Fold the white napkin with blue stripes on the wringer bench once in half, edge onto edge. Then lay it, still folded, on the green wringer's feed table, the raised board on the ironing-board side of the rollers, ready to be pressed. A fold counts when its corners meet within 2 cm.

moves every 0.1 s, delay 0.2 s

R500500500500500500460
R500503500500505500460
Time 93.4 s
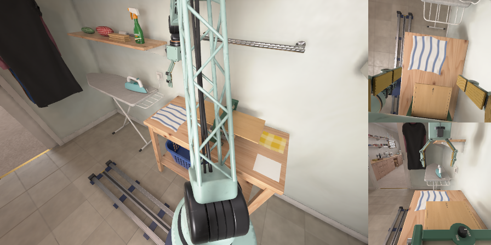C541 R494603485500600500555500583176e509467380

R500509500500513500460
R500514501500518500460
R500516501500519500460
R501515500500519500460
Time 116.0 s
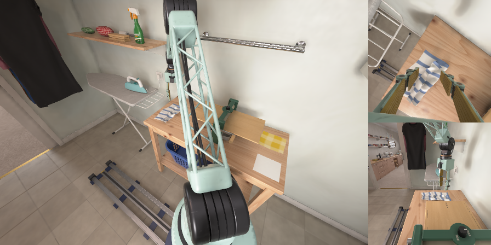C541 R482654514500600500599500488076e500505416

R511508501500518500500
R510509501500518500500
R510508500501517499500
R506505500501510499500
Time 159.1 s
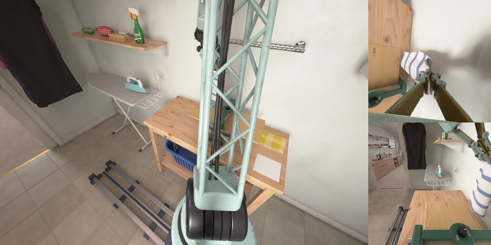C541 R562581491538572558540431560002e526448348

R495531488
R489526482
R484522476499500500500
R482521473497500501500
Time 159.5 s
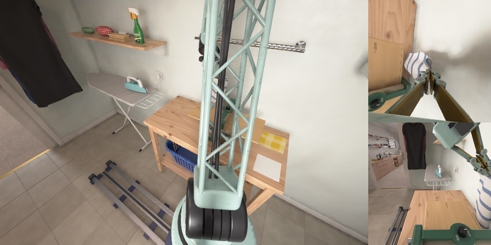C541 R564594487539572558540430559002e527451353

R482523472
R483527472497501502500
R484530474
R484530474497500502500
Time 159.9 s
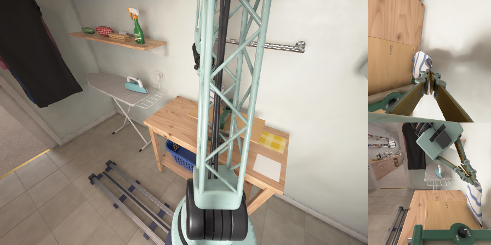C541 R557603476538572557540431560002e524450352

R483529474
R483529474
R483528473498500501500
R483528474497500501500
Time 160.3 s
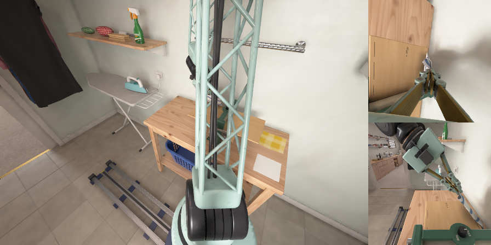C541 R550615465537574556541433561002e521452355

R483528474
R483528475498500502500
R484525475498500502500
R485524476
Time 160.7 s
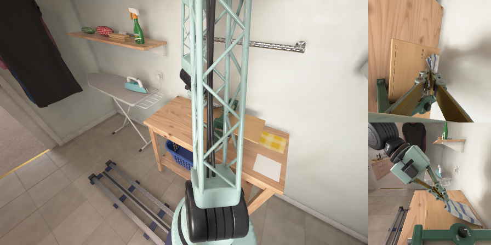C541 R543626454537575555542434563002e517454360

R485522477497500501500
R486520478
R487517480
R487515481
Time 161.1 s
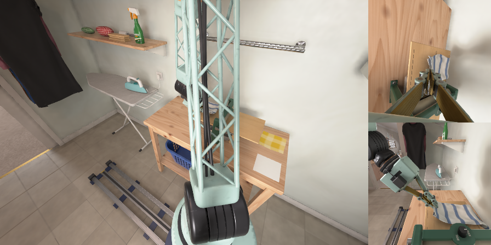C541 R536636445536577554542436564002e512457365

R488513483
R491510486
R495507491
hold
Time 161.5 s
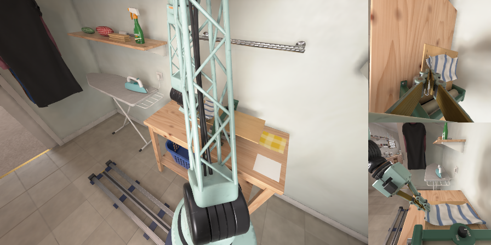C541 R532641438535577553543436564002e507460369

R500500500
R500499501499500501500
hold
R500500500
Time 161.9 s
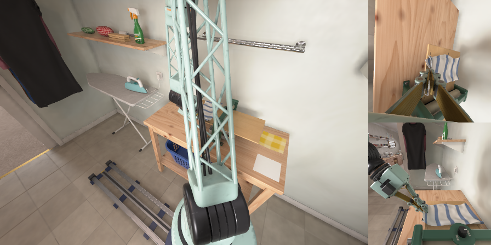C541 R530643435535577553543436564002e505461370

hold
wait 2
R500500500500500500522
hold
hold
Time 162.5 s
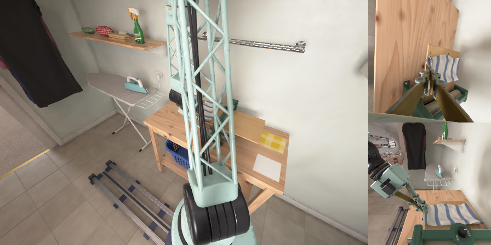C541 R530643436535578552543437565002e506461370

hold
hold
hold
hold
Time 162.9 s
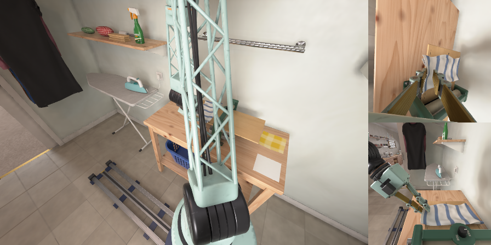C541 R530643436535578552543437565024e506461370

hold
R496499493498500501536
R491497487496501502500
R488495483495500503500
R488494484495500504500
R490490488493500505500
